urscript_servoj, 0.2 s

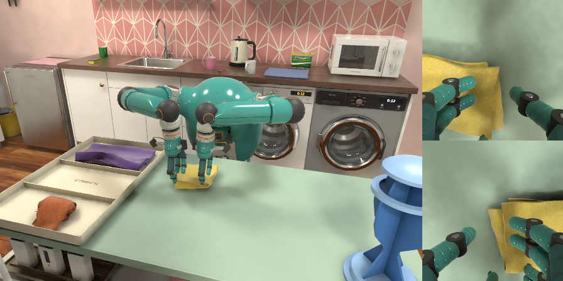R joints 135 40 -80 70 -71 94 57, 577 -7 865, -7 6 -100, -100 -6 7, 39, tips 0 -28 146, 12 27 147, -12 28 147. L joints 134 55 -83 87 -69 91 69, 546 80 858, -8 -6 -100, 99 12 -8, 39, tips 0 28 146, 12 -27 147, -12 -28 147. Torso joints 280. Base. Camera 1433 367 1408, -88 -26 -41, -29 96 1
servoj([2.3493, 0.7019, -1.3992, 1.2195, -1.2466, 1.6395, 0.9874]) # right
rq_move(177) # right
set_thumb([0.000, -0.028, 0.146]) # right
set_index([0.012, 0.027, 0.147]) # right
set_middle([-0.012, 0.028, 0.147]) # right
servoj([2.3414, 0.9565, -1.4487, 1.5222, -1.2032, 1.5850, 1.2060]) # left
rq_move(177) # left
set_thumb([0.000, 0.028, 0.146]) # left
set_index([0.012, -0.027, 0.147]) # left
set_middle([-0.012, -0.028, 0.147]) # left
set_torso([0.280])
set_base([0.000, 0.000, 0.0000])

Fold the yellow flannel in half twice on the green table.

servoj([2.3362, 0.7176, -1.3939, 1.2076, -1.2150, 1.6468, 1.0501]) # right
rq_move(178) # right
set_index([0.012, 0.028, 0.147]) # right
set_middle([-0.012, 0.027, 0.147]) # right
servoj([2.3171, 0.9389, -1.4469, 1.4755, -1.1745, 1.5971, 1.1759]) # left
set_middle([-0.012, -0.027, 0.147]) # left
